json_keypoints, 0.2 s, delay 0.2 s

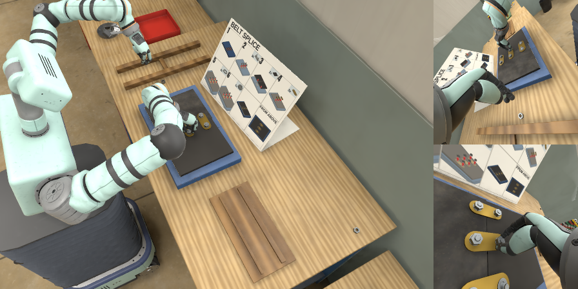R 518 -35 909, 0 0 -100, 80 -60 0, 5, tips 12 27 104, 13 52 105, 6 38 53. L 470 271 1004, -1 1 -100, -42 91 1, 0, tips 11 -49 99, 17 -33 102, 4 -36 102. Base. Camera 290 -717 1887, 25 50 -83, 90 -44 0
{"right": {"points": [518.3, -34.8, 1029.2, 507.8, -27.1, 909.2, 528.1, -42.3, 909.1], "thumb": [11.8, 26.7, 104.4], "index": [13.4, 51.5, 105.3], "middle": [5.8, 37.7, 52.5]}, "left": {"points": [471.7, 270.2, 1123.7, 466.2, 280.1, 1003.8, 474.6, 262.0, 1003.6], "thumb": [11.4, -49.0, 98.8], "index": [16.6, -32.6, 101.5], "middle": [3.6, -36.5, 102.4]}, "base": [0.0, 0.0, 0.000]}

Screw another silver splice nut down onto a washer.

{"right": {"points": [518.2, -34.2, 1029.6, 507.9, -26.5, 909.5, 529.4, -42.9, 909.7], "thumb": [11.7, 25.0, 104.6], "index": [13.2, 53.2, 105.3], "middle": [5.8, 37.3, 53.2]}, "left": {"points": [471.9, 270.1, 1123.7, 466.3, 279.9, 1003.8, 474.7, 261.8, 1003.6], "thumb": [14.4, -49.3, 98.3], "index": [16.4, -31.0, 100.7], "middle": [3.7, -36.9, 102.0]}, "base": [0.1, 0.0, 0.000]}
